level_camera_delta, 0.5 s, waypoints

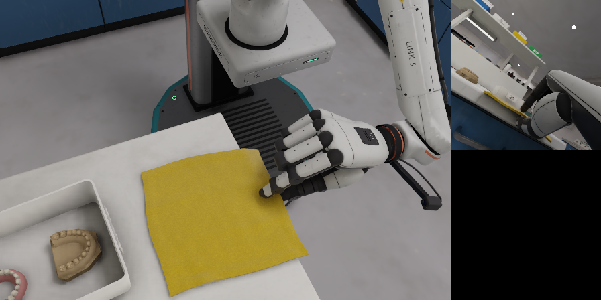R 103 588 318, -83 50 -26, -48 -87 -15, 3, tips 22 46 177, 23 80 179, 9 62 106, -14 57 94, -30 55 85. Camera 600, 3 83 56, 100 -4 0

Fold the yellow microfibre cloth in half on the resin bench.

R500498500500500500497t499510500i501490498m500500500r500500500l500500499
